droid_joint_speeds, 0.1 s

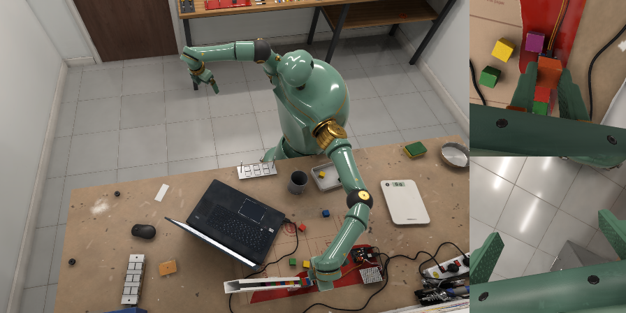R joints 169 -24 145 88 -11 114 87, 506 -266 1023, -28 0 -96, -41 91 12, 110. L joints 130 76 -108 54 131 -121 1, 473 684 857, -8 3 -100, 29 96 0, 24. Torso joints 139. Base. Camera 839 718 2036, -23 -47 -85, -90 44 0

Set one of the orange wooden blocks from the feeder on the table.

[0.01, 0.00, 0.00, 0.02, 0.00, -0.01, -0.01, 0.00, 0.32, 0.16, 0.06, 0.33, 0.11, -0.48, 0.44, 0.87, 0.000, 0.000, 0.000, 0.00]
